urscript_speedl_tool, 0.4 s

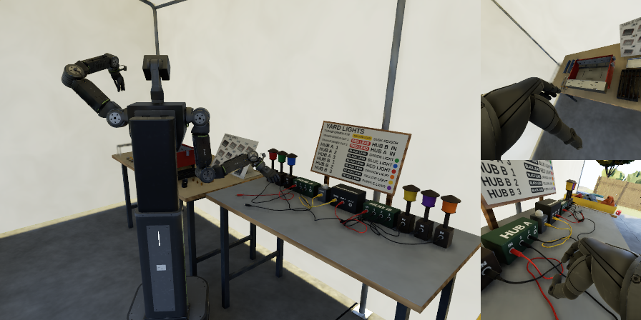R 206 654 1787, 40 87 30, 64 -3 -77, 15, tips 14 20 90, 14 59 91, 5 37 62, -8 34 56, -18 33 50. L -745 143 2052, 0 100 0, 6 0 -100, 81, tips 13 10 103, 18 -89 104, 3 -90 105, -11 -90 102, -24 -88 86. Base. Camera 1570, 0 28 96, 100 0 0

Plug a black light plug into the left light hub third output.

speedl(in_tool([-0.086, 0.059, -0.059, 0.03, 0.02, 0.01]), a=5) # right
rq_move(207) # right
set_thumb([0.000, 0.000, 0.000]) # right
set_index([0.000, 0.000, 0.000]) # right
set_middle([0.000, 0.000, 0.000]) # right
set_ring([0.000, 0.000, 0.000]) # right
set_little([0.000, 0.000, 0.000]) # right
speedl(in_tool([0.000, 0.000, 0.000, 0.00, 0.00, 0.00]), a=5) # left
rq_move(0) # left
set_thumb([0.000, 0.000, 0.000]) # left
set_index([0.000, 0.000, 0.000]) # left
set_middle([0.000, 0.000, 0.000]) # left
set_ring([0.000, 0.000, 0.000]) # left
set_little([0.000, 0.000, 0.000]) # left
set_base([0.000, 0.000, 0.000])
